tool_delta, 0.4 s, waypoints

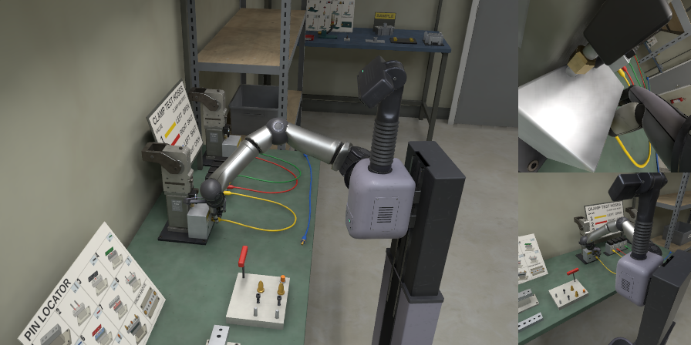R -142 993 1477, 1 100 0, 16 -1 99, 9, tips 9 30 104, 15 52 105, 5 52 106, -8 36 47. Base. Camera 1893, 0 48 88, 100 -1 0

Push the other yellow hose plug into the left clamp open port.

R503500499501502499491t508536479i501478491m500480489r500500500 B500500500
